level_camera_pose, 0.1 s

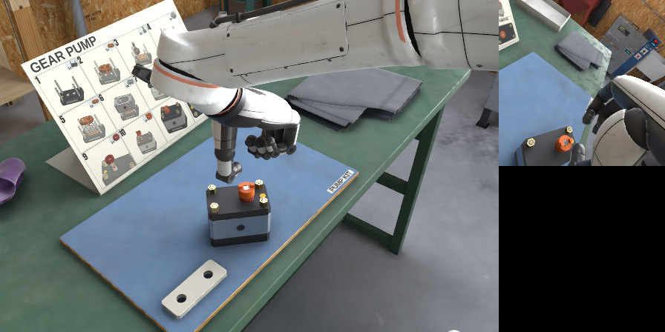R -5 532 633, 0 100 1, 61 0 79, 21, tips 24 37 154, 24 97 157, 9 62 106, -14 57 94, -30 55 84. Base. Camera 708, 0 64 77, 100 0 0
R499633408500600501561500579021t500500500i500500500m500500500r500500500l500500500 B500500500

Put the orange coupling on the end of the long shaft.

R499628408500600500561500579022t500500501l500500499
